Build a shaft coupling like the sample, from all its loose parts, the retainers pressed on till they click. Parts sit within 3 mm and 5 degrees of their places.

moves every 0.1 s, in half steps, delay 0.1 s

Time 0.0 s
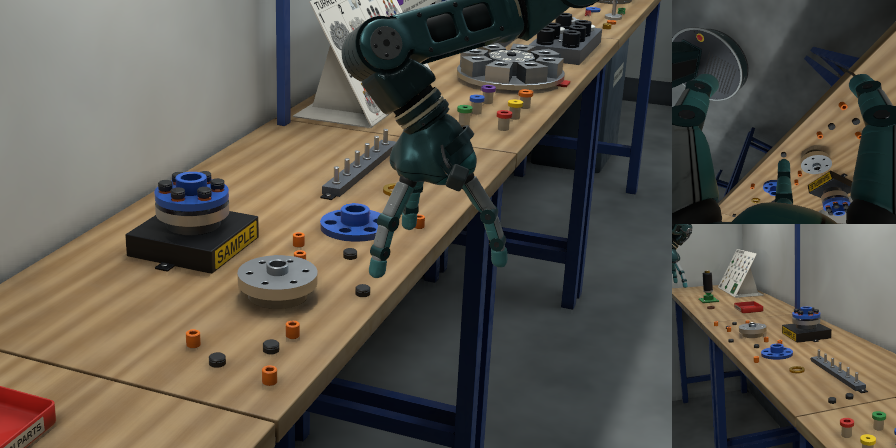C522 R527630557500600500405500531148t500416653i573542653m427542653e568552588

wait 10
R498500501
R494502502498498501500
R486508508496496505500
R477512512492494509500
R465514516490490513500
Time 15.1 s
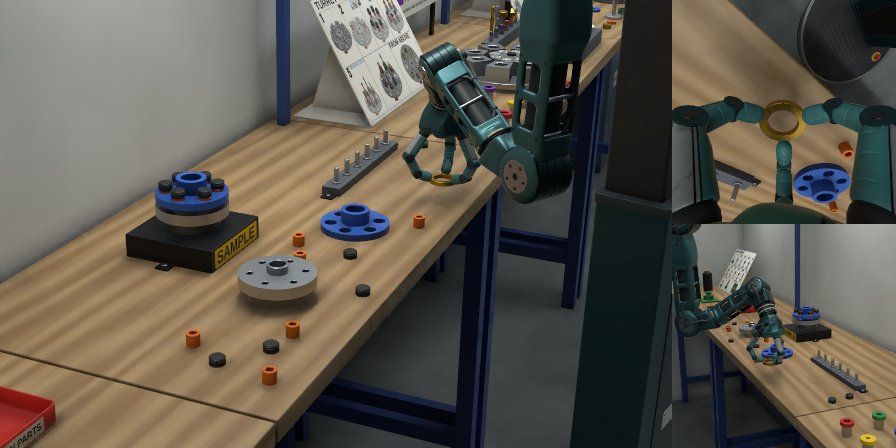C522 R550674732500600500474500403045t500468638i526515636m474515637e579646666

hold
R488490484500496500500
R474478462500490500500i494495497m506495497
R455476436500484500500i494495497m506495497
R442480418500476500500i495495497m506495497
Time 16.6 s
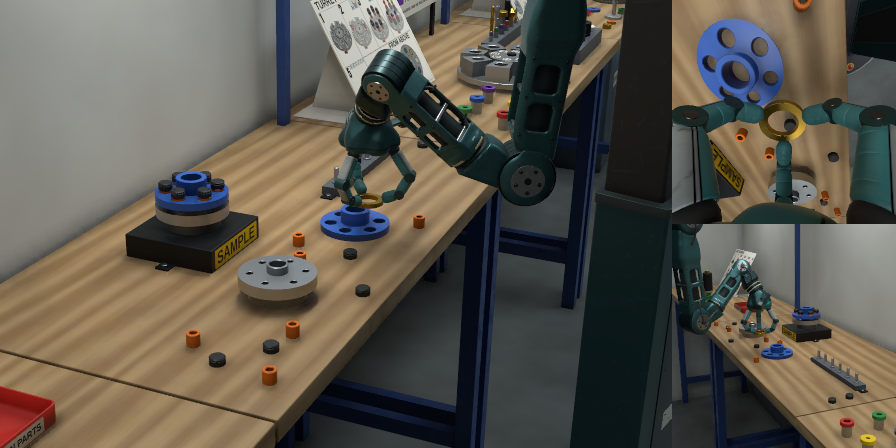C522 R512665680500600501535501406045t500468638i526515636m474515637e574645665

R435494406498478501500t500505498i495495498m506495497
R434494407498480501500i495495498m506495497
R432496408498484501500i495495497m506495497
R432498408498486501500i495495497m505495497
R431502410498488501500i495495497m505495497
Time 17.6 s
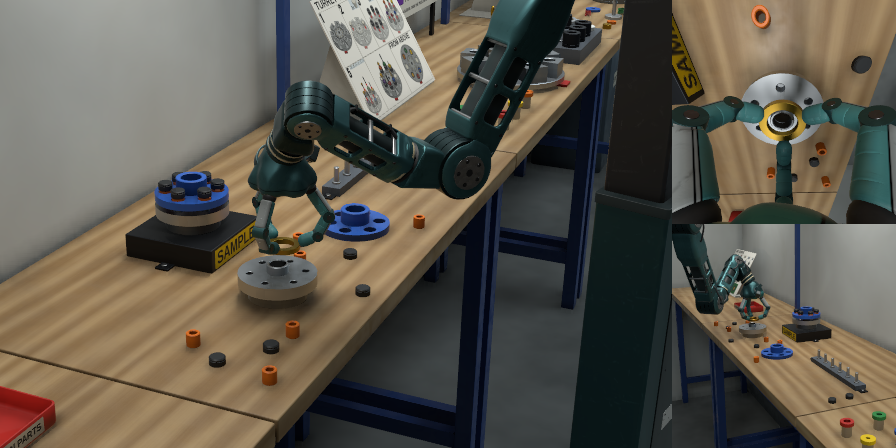C522 R480666635500600501555501417045t500468638i526515637m474515637e544636648

R490510487i496495497m505495497
R496508495i496494497m505495497
Ri496494497m505495497
Ri496494497m505495497
Ri496494497m505495497
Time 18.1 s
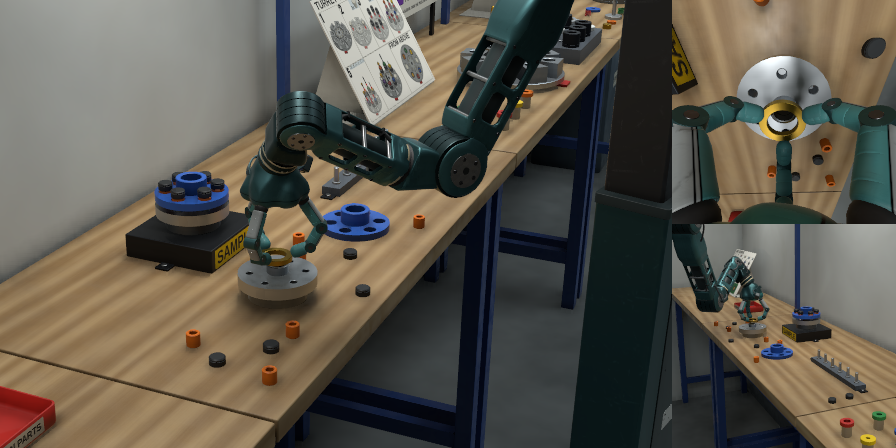C522 R478668633500600500555500416045t500468638i526515637m474515637e542635646

Ri496494497m505495497
R501500502i496494497m505495497
R505504504i496494497m505495497
R506506505i496494497m505495497
R505508504i496494497m505495497
R501508502i496494497m505495497
R500508500i496494497m505495497
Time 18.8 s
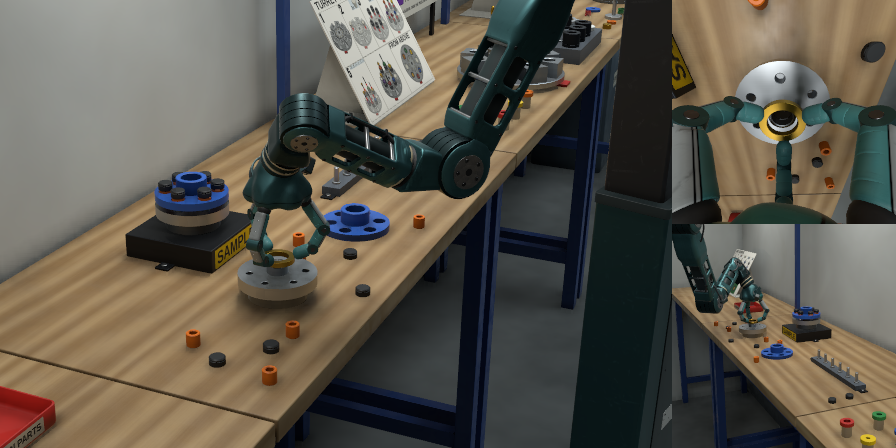C522 R479669633500600500555500416045t500468638i526515637m474515637e544636647

R500508500i496494497m505495497
R500506500i496494497m505495497
R500504500i496494497m505495497
Ri496494497m505495497
Ri496494497m505495497
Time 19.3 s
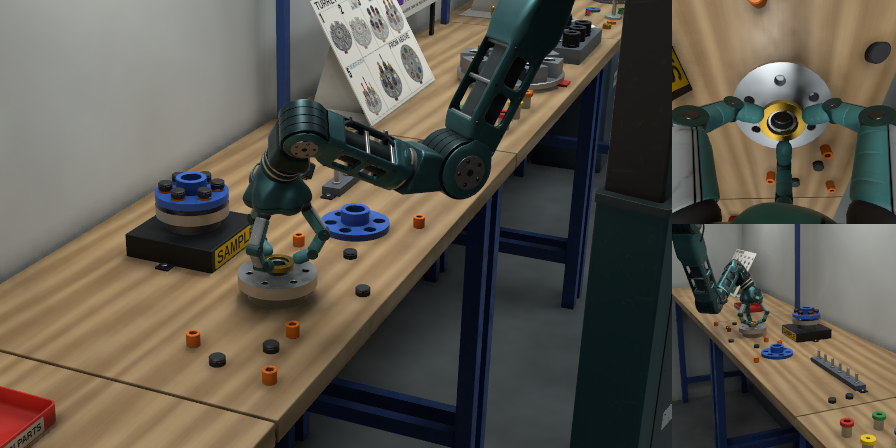C522 R479671633500600500555500416045t500468638i526515637m474515637e544636647

Ri496494497m504495497
Ri496494497m504495497
R500500500t500506497i495493496m506494496
R500506500t500508496i492491494m509492494
R500510500t500509496i492491494m509491494
R501510502i491491494m509491494
R501508502t500507497i493493496m507493496
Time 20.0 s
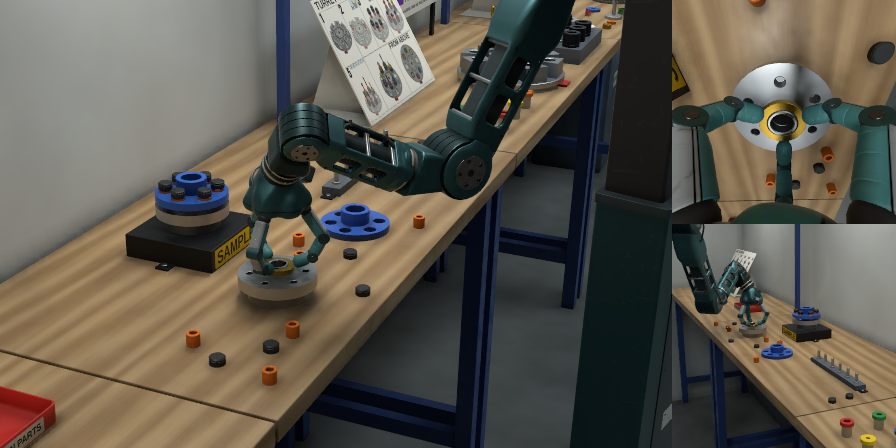C522 R479673633500600500555500416044t500468638i526515637m474515637e544636647

R501506502t500502499i498498499m502498499
Rt500499501i501500500m499500500
Ri501501500m499501500
Rt500497504i502501500m498501500
R500498500i503502501m497502502
R502496499t500495506i506503506m494503506
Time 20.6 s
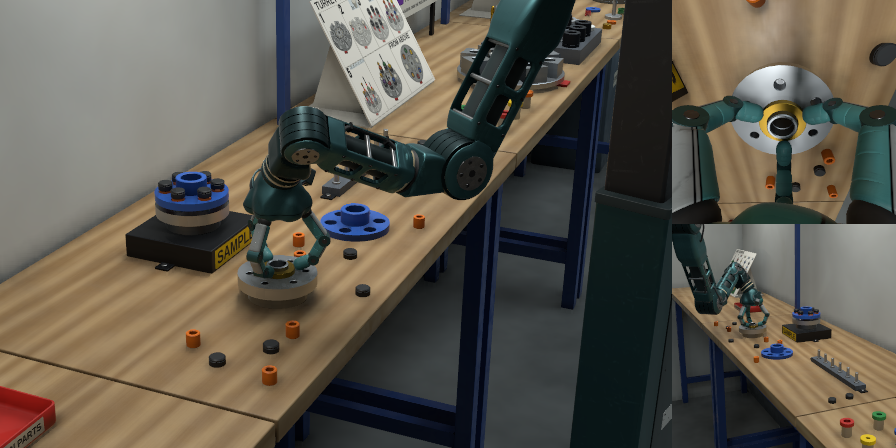C522 R479674634500600500555500416047t500467639i527515637m473515637e545636647

R502492499t500497504m495503506
R500488500t500498502
R500482500t500501498
R501474502
R500464500
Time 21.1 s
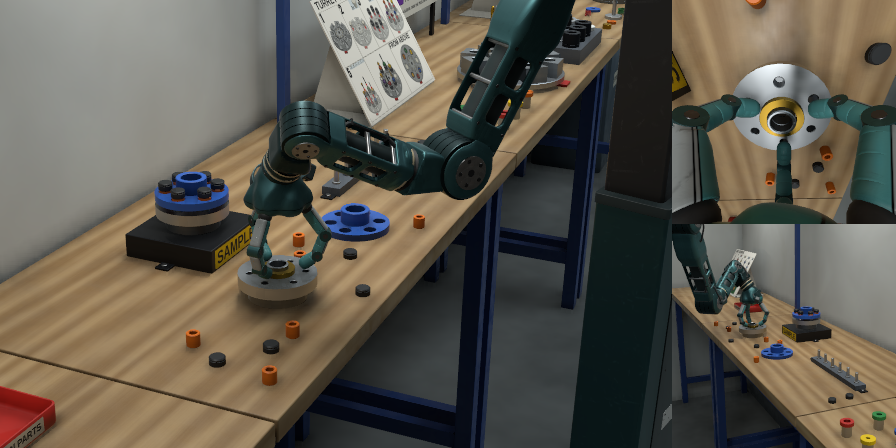C522 R479671633500600500555500416058t500463644i532519643m467519643e544636647

R500460500t500499500
R499472498
hold
hold
R501500502
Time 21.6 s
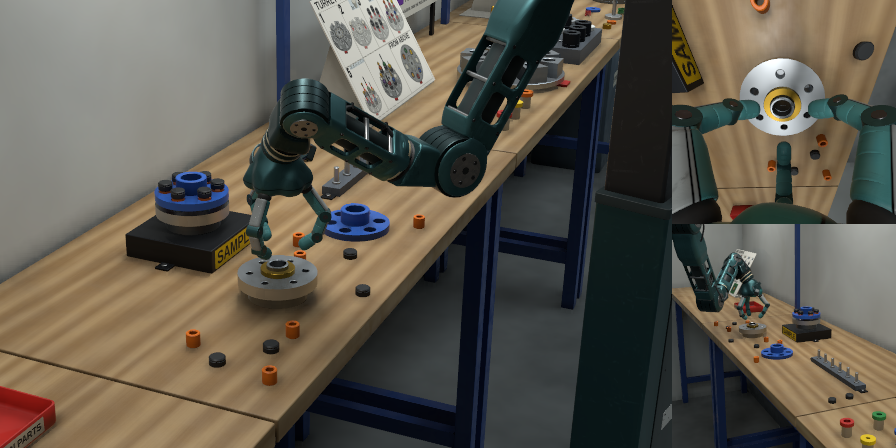C522 R479664633500600500555500416058t500463643i532519643m467519643e542635646

hold
Rt500494504i505503504m495503504
Rt500479510i518510510m482510510
Rt500465510i531518510m469518510
Rt500462505i530517506m470517506
Rt500475501i525514500m476514500
Rt500487499
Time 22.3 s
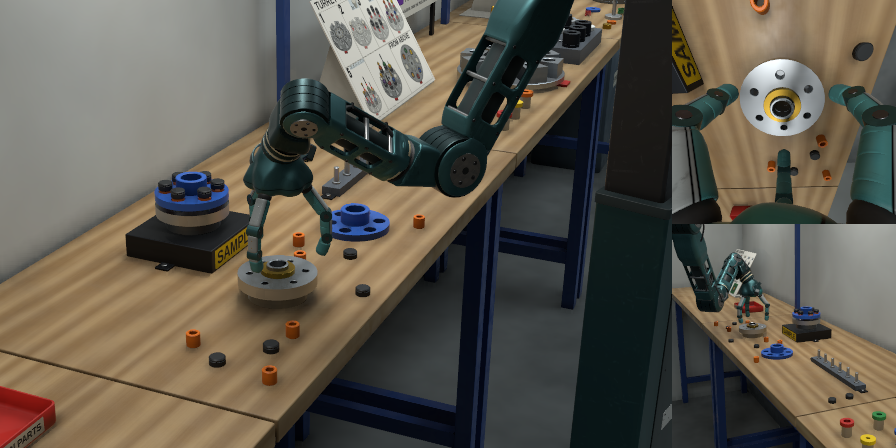C522 R479664634500600500555500416122t500430654i560534654m440535654e542635646

Rt500494499
hold
hold
Rt500500499
R501498502t500506500i497498500m502499500
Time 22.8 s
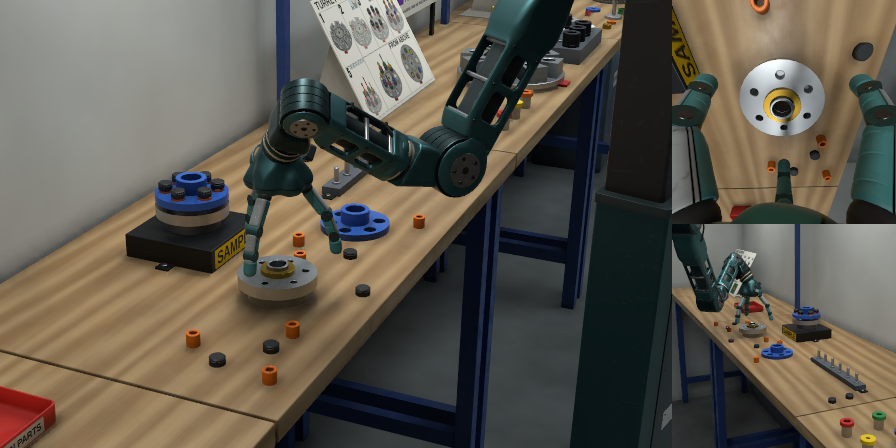C522 R479664634500600500555500416148t500415652i573542652m428542652e542635646

R502494513500502500500t500512500i492496500m507496500
R504488529t500513500i489494500m510494500
R509486553500502500500t500510500i490494500m510494500
R513488575500502500500t500506500i490494500m510494500
R516490592t500505500i490494500m510494500
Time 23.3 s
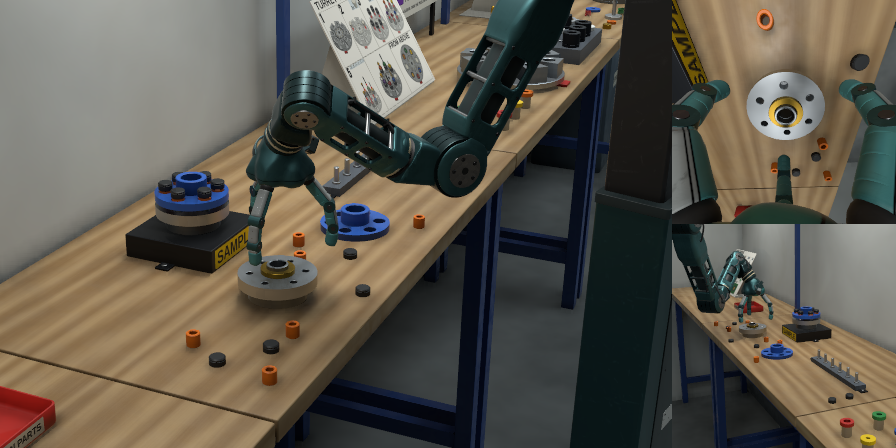C522 R480662639500600500554500416127t500429652i562536653m437536653e543636649

R518490599500502500500t500504500i490494500m510494500
R521492602500504500500t500506500i490494500m510494500
R521496602t500507500i490494500m510494500
R521498602502502499500t500508500i490494500m510494500
R520498605502502499500t500509500i490494500m510494500
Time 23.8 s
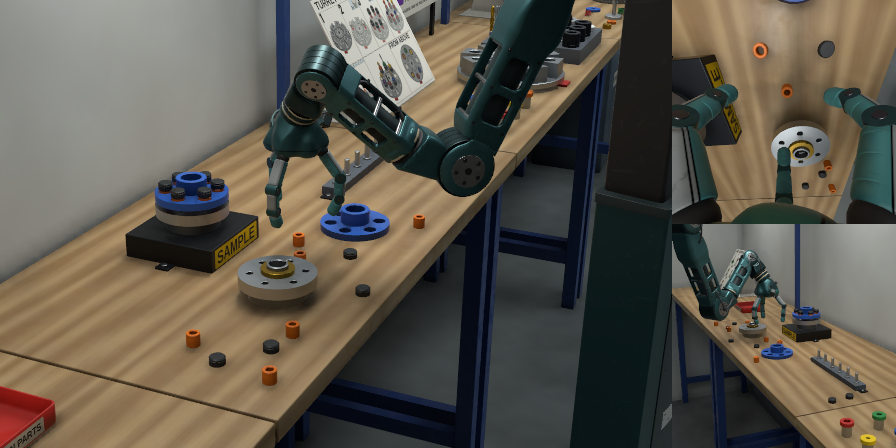C522 R485660665500600499552500414099t500437653i548528653m452528653e548640660

R523500605502504499500t500509500i490494500m510494500
R525502604t500509500i490494500m510494500
R522504603501502502500t500508500i489494500m511494500
R520504605501502502500t500511500i489494500m511494500
R522506603502504499500t500512500i489494500m511494500
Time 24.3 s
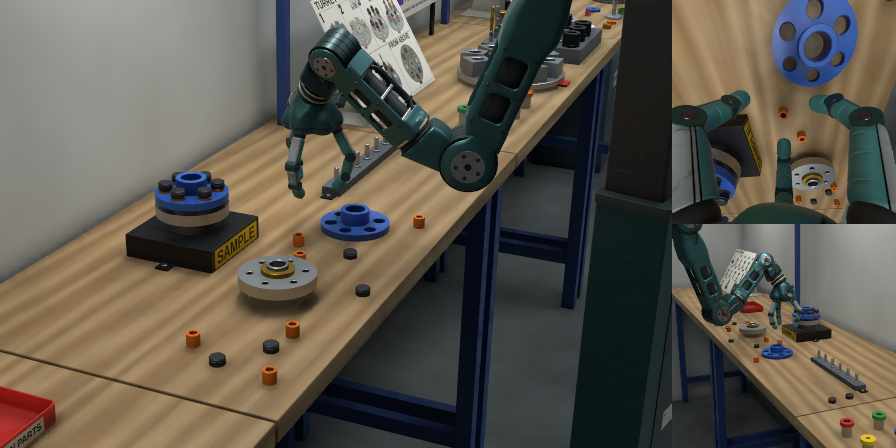C522 R491660693500600499550499413068t500451653i533519653m466519653e553641669

R523506602t500512500i489494500m511494500
R522506601501502502500t500512500i495497500m505497500
R522510603501502502500t500512500i495497500m505497500
R522512603503504500500t500512500
R522514603t500502499i495497498m505497498
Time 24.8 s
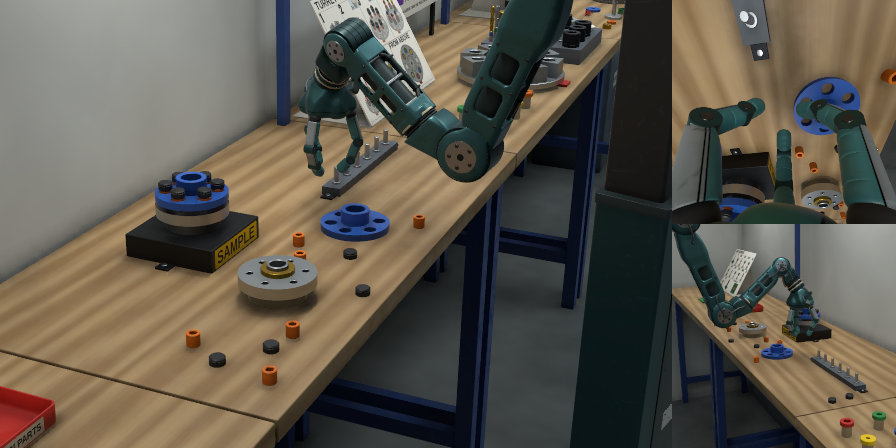C522 R497662720500600499548499412037t500469653i521512653m478512653e554641679

R515518591t500505498i491495496m510494496
R510518574501504502500t500504500i499500500m501500500
R509518548t500506499i496498499m504498499
R506516528t500508497i492496496m507496496
R503512510t500499501i503502501m497502501
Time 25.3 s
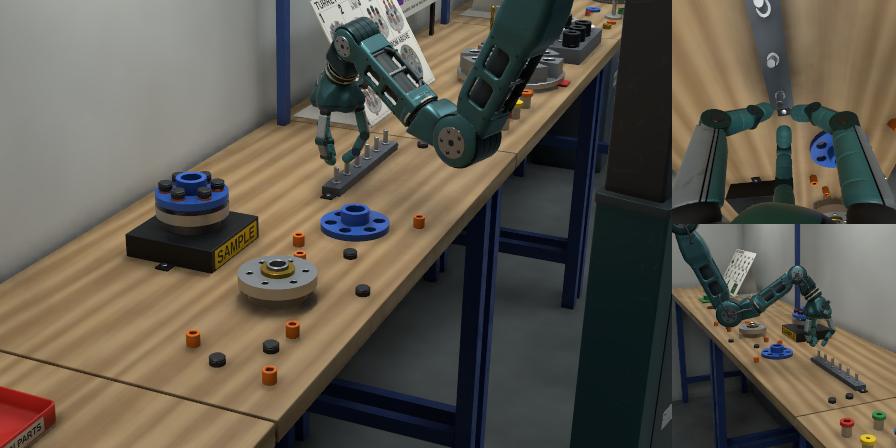C522 R501667742500600499545500411022t500478652i516509651m484509651e554639688

Rt500498502
hold
hold
R498508501
R497518502
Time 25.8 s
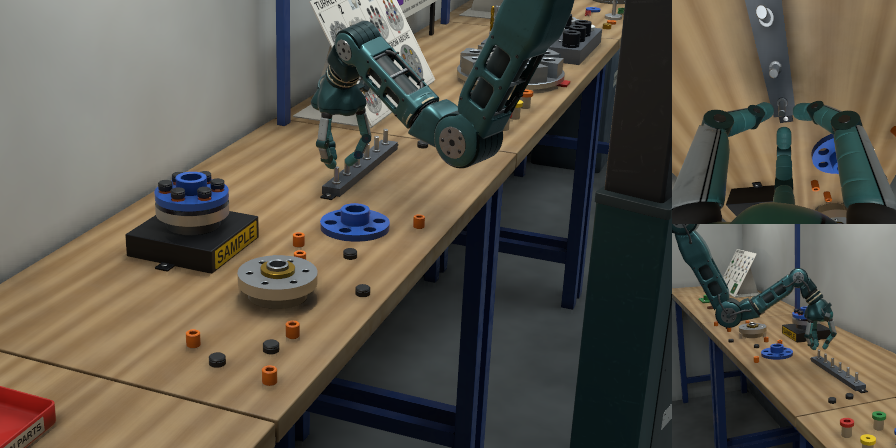C522 R502668743500600500545500411026t500478653i518510652m482510652e554639688

R497524502
R498520501t500504499i498499500m502499500
R498516501t500506499i496498500m504498500
R498510501t500506500
Rt500504500i496498500m504498500
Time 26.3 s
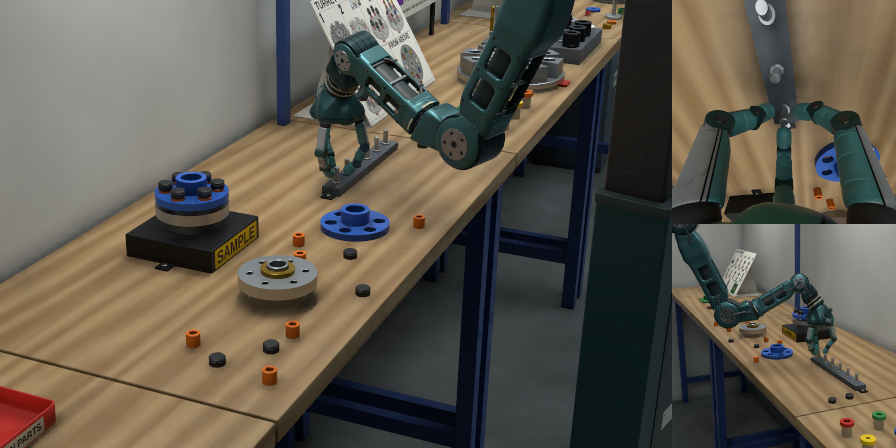C522 R501673744500600500545500411023t500481652i517510652m483510652e555639687

Rt500504500i496498500m504498500
Rt500505500i496498500m504498500
Ri496498500m504498500
Rt500504500i496498500m504498500
Rt500505500i496498500m504497500
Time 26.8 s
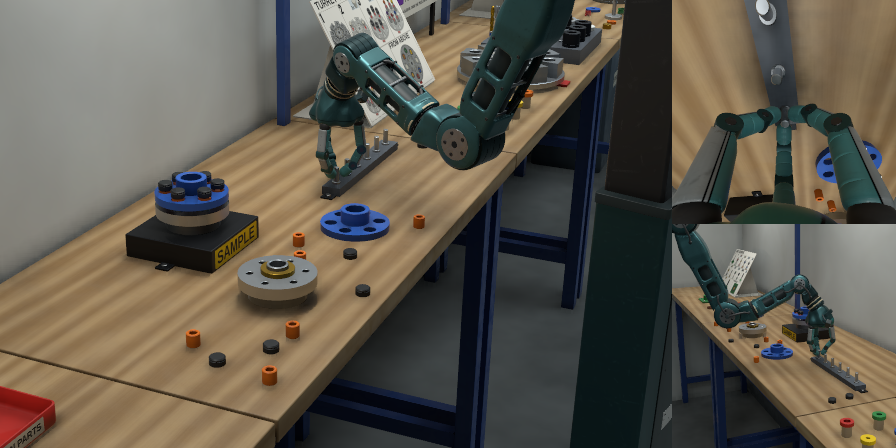C522 R501674744500600500545500411010t500488652i512507652m488507652e555639687

R500496500t500503500i500500499m501500500
R499490498t500504497i494496496m507496496
R499484498t500508495i487493492m513493492
R500478500t500512492i483490489m518490488
R500470500t500511494i484491490
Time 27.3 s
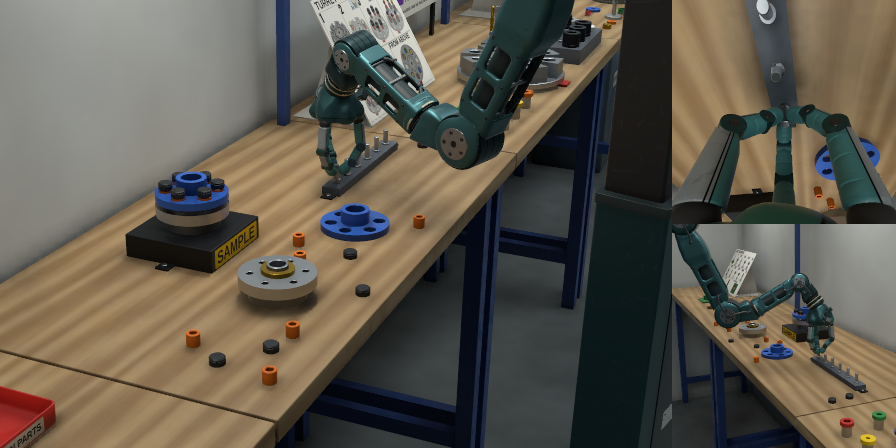C522 R501672744500600500545500411005t500490652i510506652m490506653e555639687

R500468500
R500478500m516491490
R500492500499500498500
hold
hold
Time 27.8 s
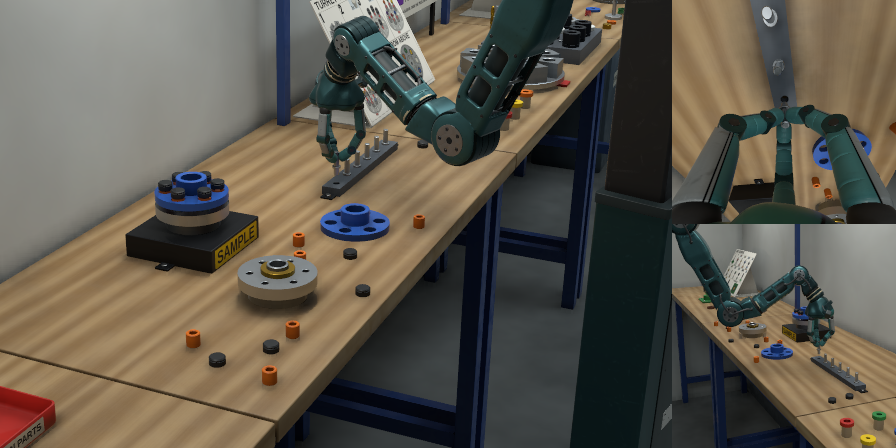C522 R501666744500600500545500411004t500491651i510506652m490506652e553638689

R497486480500498500500
R492474456500494500500
R486468428500490500500
R481468407500490500500
R477468398500490500500
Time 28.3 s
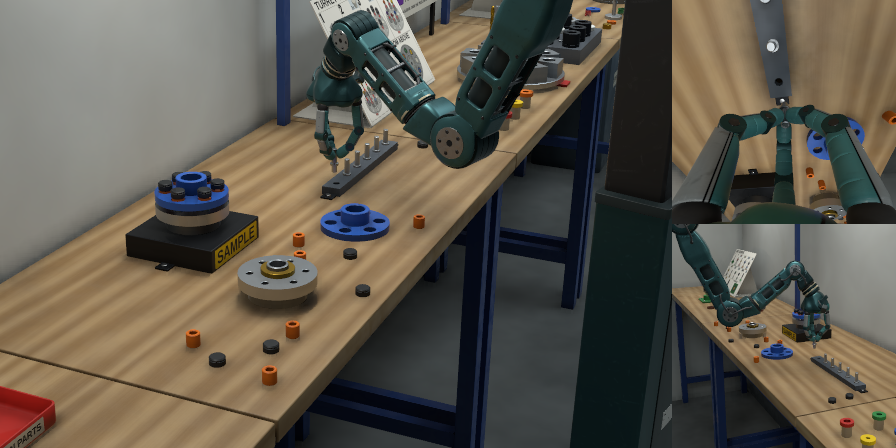C522 R499662735500600500549500413004t500491651i510506652m490506652e553639686

R474472395499488498500
R475478396499488498500
R477480398499488498500
R477480398497488500500
R474478397498488501500
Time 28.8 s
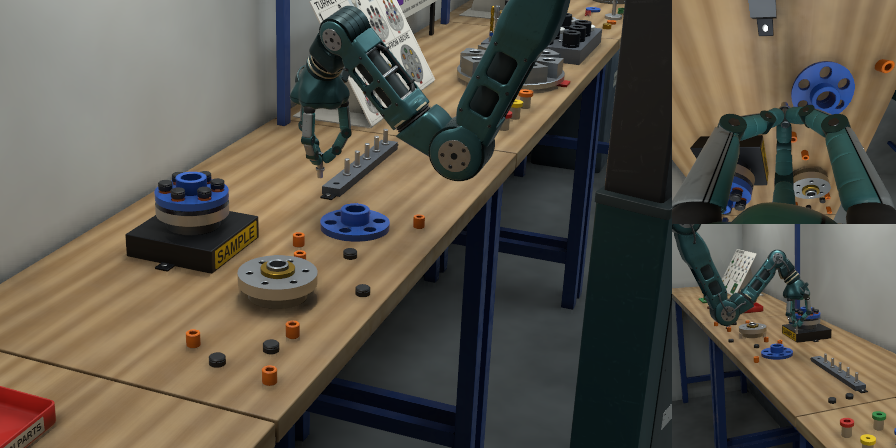C522 R493655708500600501557500418004t500491651i510506652m490506652e550640676

R477480398498488501500
R480484395499488498500
R479488394499488498500
R476490393497488500500i484492491m517491489
R475492396498490501500
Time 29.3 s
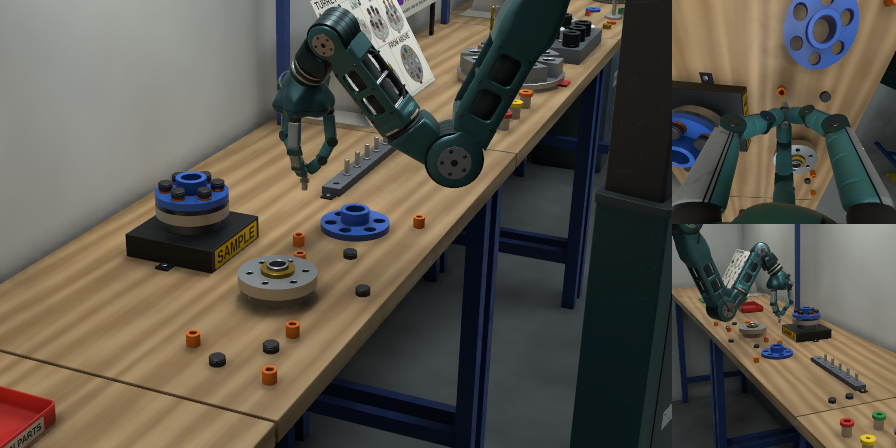C522 R487650680500600501566500425004t500491651i510506652m490506652e545639666

R478494399500490500500
R479498398499488498500
R481502397497488500500
R480506395498488501500
R480512395498488501500
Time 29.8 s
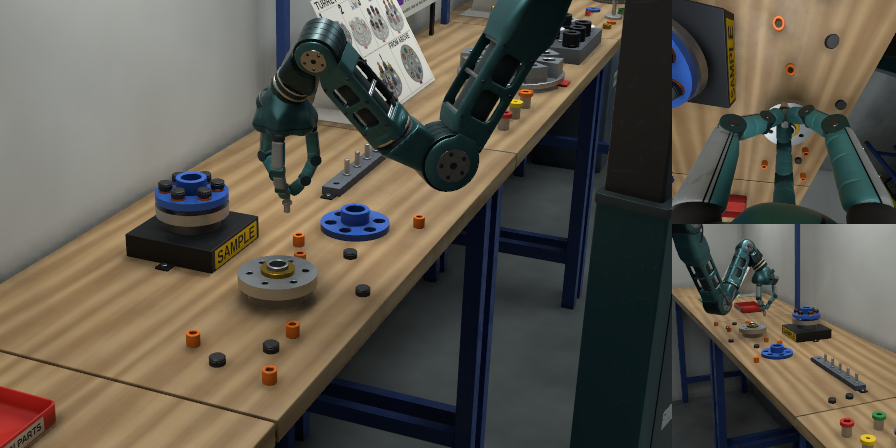C522 R481649653500600500573500432004t500491651i510506652m490506652e541636654

R478520399500488500500
R478528407500488500500
R483538423498488501500i484492491m517491489
R487546445498488501500i484492491m517491489
R490542470498492501500i484492491m517491489
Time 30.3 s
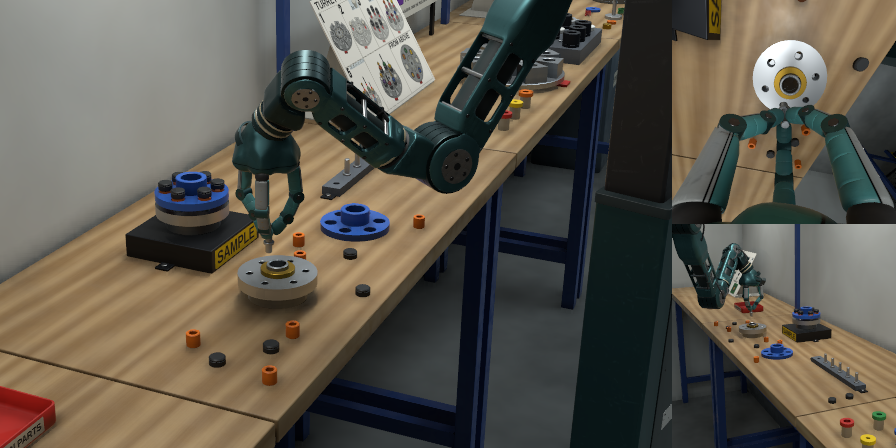C522 R475655628500600501581500441004t500491651i510506652m490506652e539632643

R494534489498494501500i484492491m517491489
R499522498i484493491m517491489
R500512500i484493491m517491489
Ri484493490m517492489
Ri484493490m517492489
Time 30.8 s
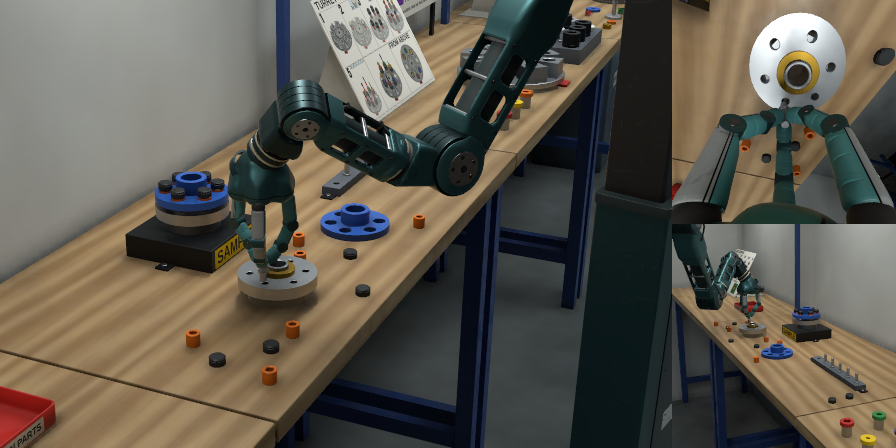C522 R474663623500600500583500445004t500491651i510506652m490506652e541633643

R501500502t500510495i484493490m517492489
Ri484493491m517492489
Ri484493491m517492489
Ri484493491m517492489
Ri484493491m517492489
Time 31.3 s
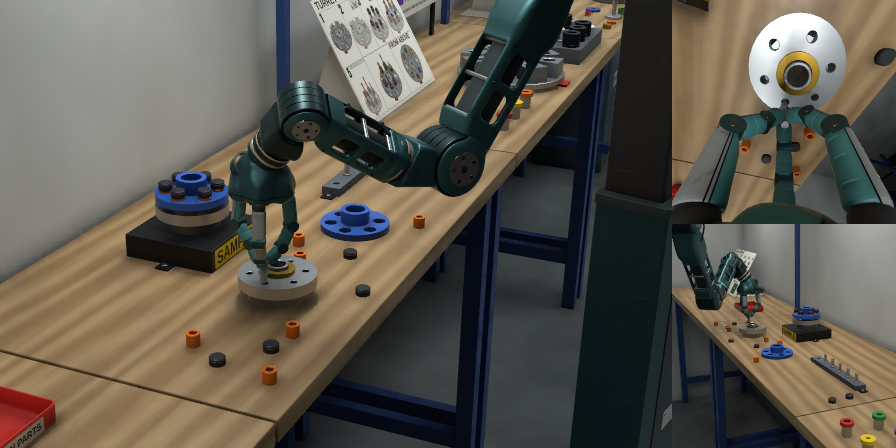C522 R474664624500600500583500445004t500491652i509505652m490506652e541633643

R501500502i484493491m517492489
R502502503i484493490m517492489
R502508503i484493490m517492489
R502510503i484493490m517492489
R501512502i484493491m517492489
R500508500i484493491m517492489
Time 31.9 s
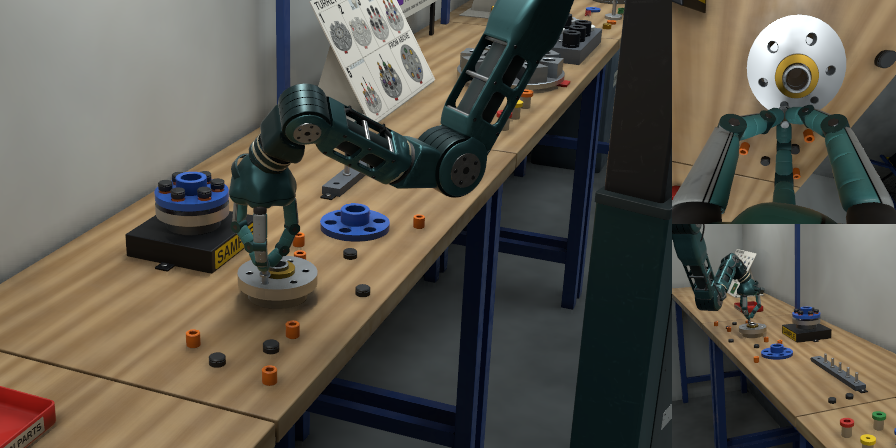C522 R474665624500600500583500445004t500491652i509505652m490506652e542634644

R500504500i484493491m517492489
Ri484493491m517492489
Ri484493491m517492489
Ri484493491m517492489
R500502500i484493491m517492489
R503506500i484493491m517492489
R503508500t500505498i492496496m509496495
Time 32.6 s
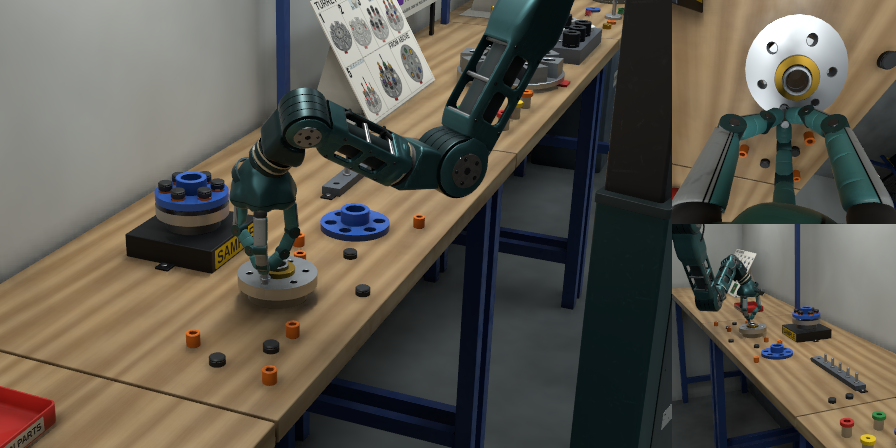C522 R474666624500600500583500445004t500491652i510506652m490505652e542634644

R502508499t500499500i499500500m501500500
Ri501500500m499500500
Rt500498500i501501500m499501500
Ri502501499m498501499
Rt500497499i502501499m498501499
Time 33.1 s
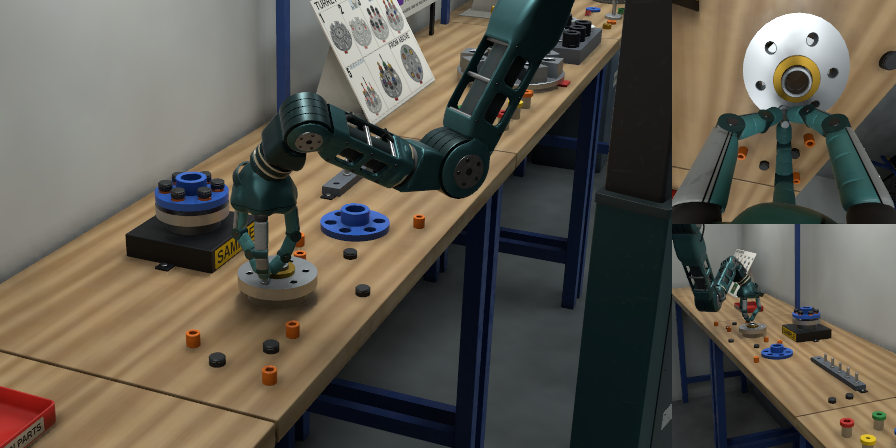C522 R475668624500600500583500445008t500489652i511506653m489506653e543635644

R500496500t500493500i506503500m495503500
R500492500t500493500
R500482500t500495501i504502501
R501474502
R502466513500502500500t500497500i502501500m497502500
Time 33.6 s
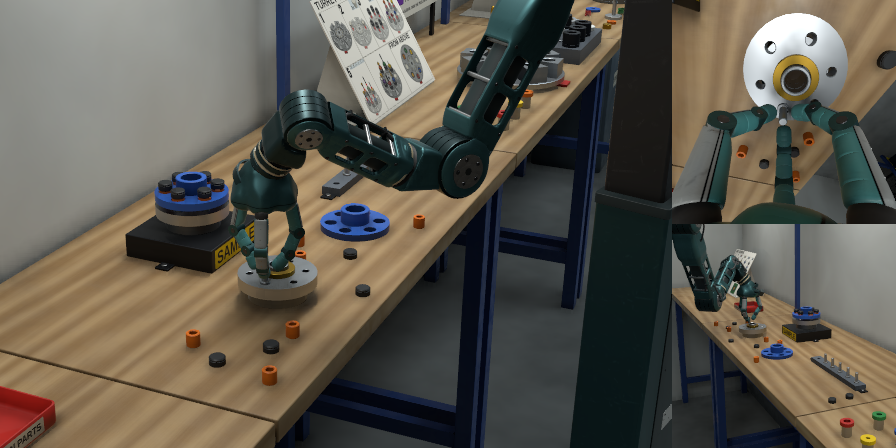C522 R475666624500600500583500445021t500481652i516509652m484509652e542634644

R505460534500504500500i502501500
R514462562499508498500t500498500i502501500
R521470589499512498500
R525482604500514500500
R525490608502514499500
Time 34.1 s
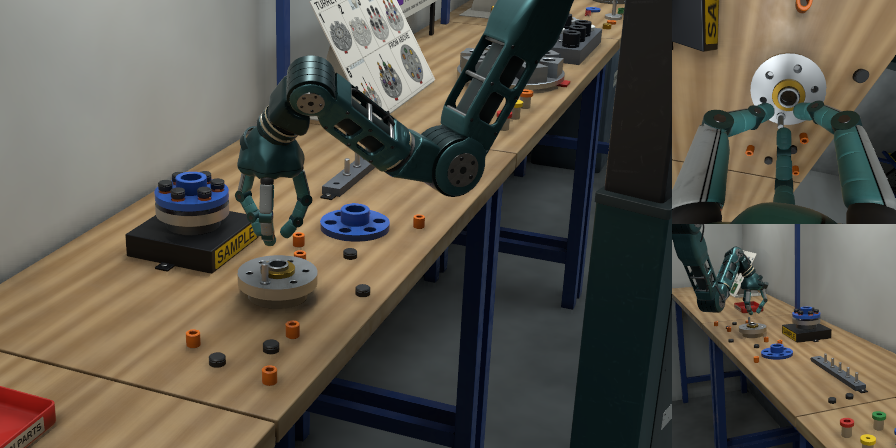C522 R477657636500600499580500440026t500478652i518511653m481511652e542635648

R525496608502514499500
R526498605502514499500
R527500607502514499500
R527502610502514499500
R527502610500514500500
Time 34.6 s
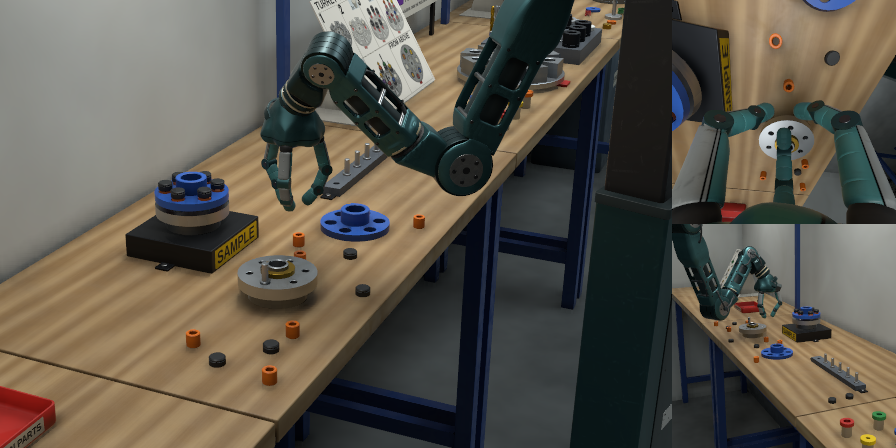C522 R484655664500600500572500430027t500478652i519511653m481511652e548639660

R527504610501514502500
R527506610503514500500
R527508610502514499500
R525508608502514499500
R525508608502514499500
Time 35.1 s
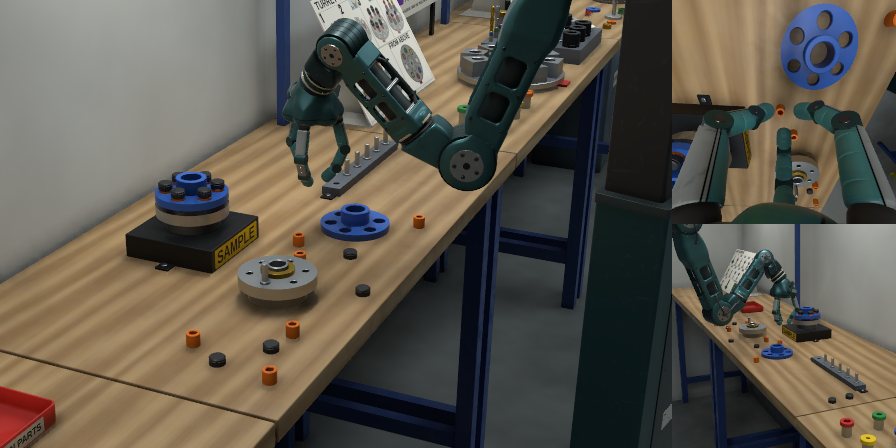C522 R492657694500600499562500422027t500478652i519511653m481511652e552641670

R523508608501514502500
R521512606501514502500
R523514605503514500500
R526516605502514499500
R526518605502514499500
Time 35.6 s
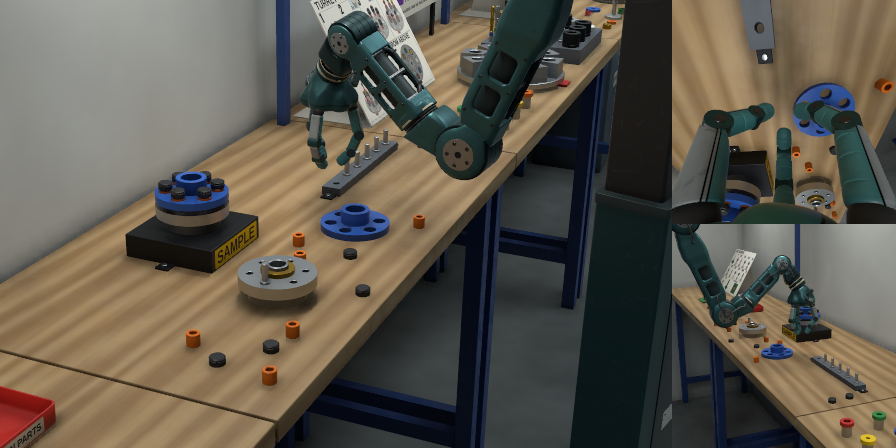C522 R498660722500600499551500414027t500478652i519511653m481511652e554640680

R526518605503514500500
R526520595501514502500
R522520583501514502500
R515520564503512500500
R508520541503508500500
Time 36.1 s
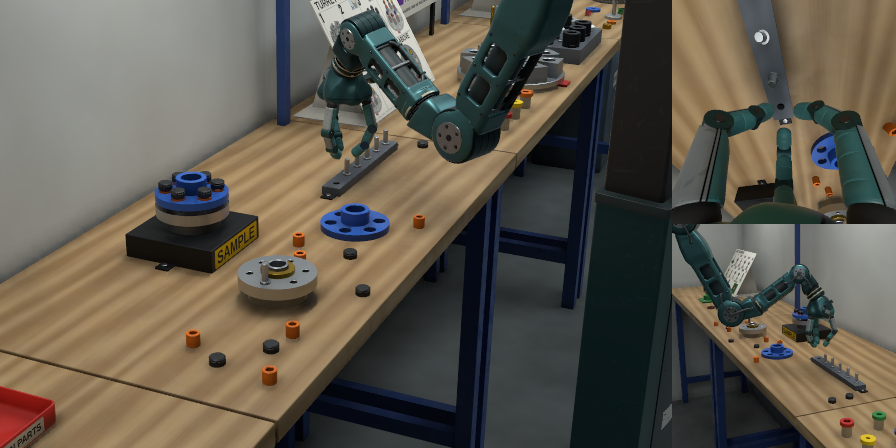C522 R505665748500600499540499408027t500478652i519511653m481511652e554637691

R504516519502506499500
hold
hold
R500500500
hold
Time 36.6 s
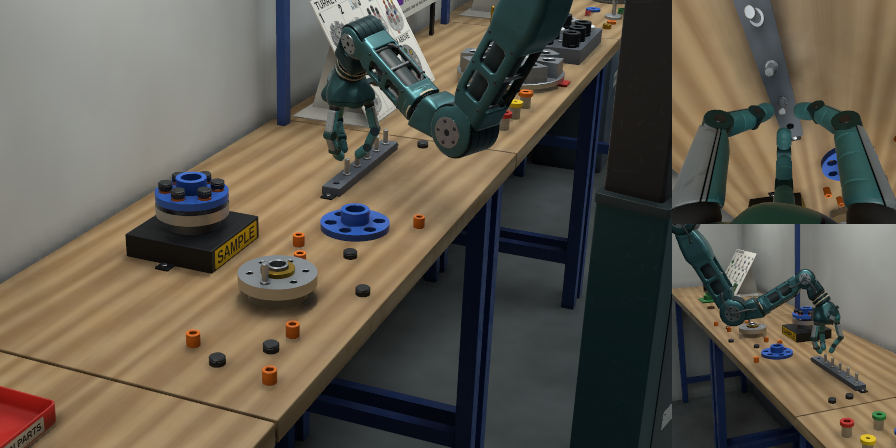C522 R506668754500600500536500407027t500478652i519511653m481511652e553637693

R500504503
R500514503
R500520503
R500524500
R500520500t500505500i495497500m504498500
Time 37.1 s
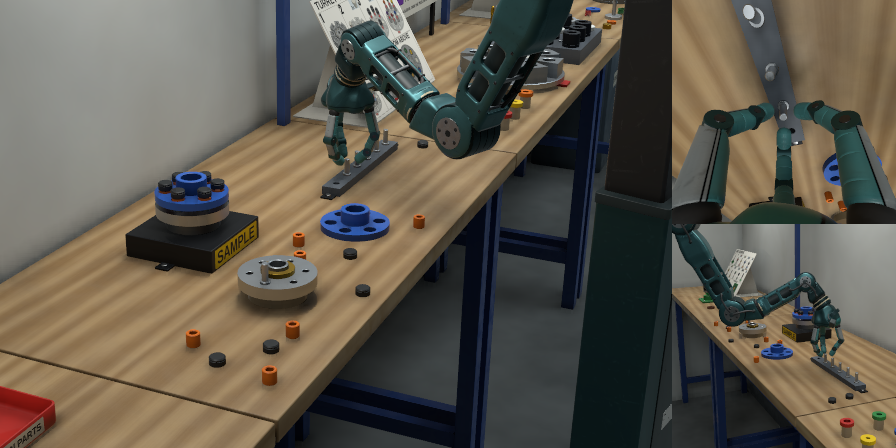C522 R506671755500600500536500407027t500478652i519511653m481511652e554637693

R500514500
Rt500505500m504498500
Rt500505500i495497500m504498500
R500500500t500505500i495497500m504498500
Rt500505500i495497500m504498500
